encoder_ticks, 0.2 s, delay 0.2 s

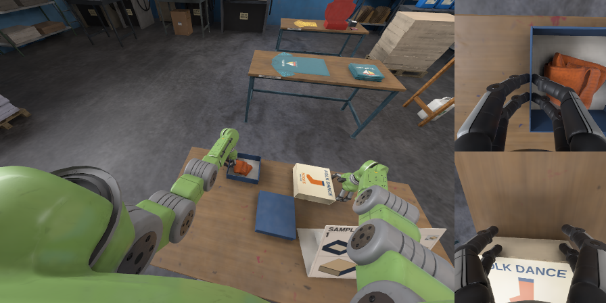R joints 28 59 -6 17 164 75 -55, 628 -461 55, 14 1 -99, -99 -8 -14, 105, tips 19 -60 147, 18 60 147, -18 60 147, -18 -60 147. L joints -3 29 28 22 28 -93 125, 618 168 44, 0 0 -100, 7 -100 0, 0, tips 18 7 146, 18 -6 147, -18 -6 147, -18 7 146. Torso joints 837. Base. Camera 108 22 857, 58 18 -79, 30 -96 0
2361,2716,1982,2246,3913,2897,1420,105,19,-60,147,18,60,147,-18,60,147,-18,-60,147,2013,2379,2363,2293,2367,988,3472,0,18,7,146,18,-6,147,-18,-6,147,-18,7,146,837,0,0,2048

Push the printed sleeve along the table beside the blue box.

2362,2732,1959,2246,3916,2890,1421,104,19,-61,147,18,60,146,-18,60,147,-18,-60,147,2012,2379,2364,2293,2367,987,3473,0,18,-7,139,18,14,136,-18,13,137,-18,-12,136,837,0,5,2048
